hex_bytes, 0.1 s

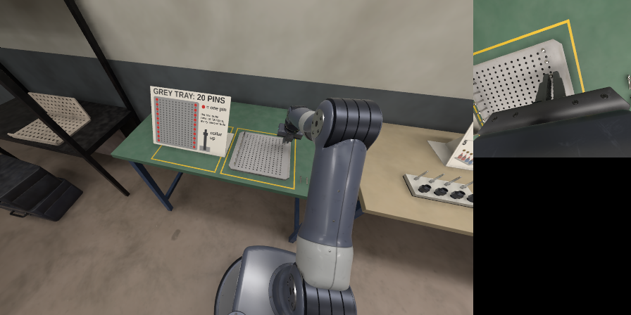R 256 593 613, 8 94 34, 97 0 -24, 7. Base. Camera 665, 0 77 64, 100 0 0

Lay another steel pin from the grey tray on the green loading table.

7A68BF7D27FF73C7FEF2B800800800
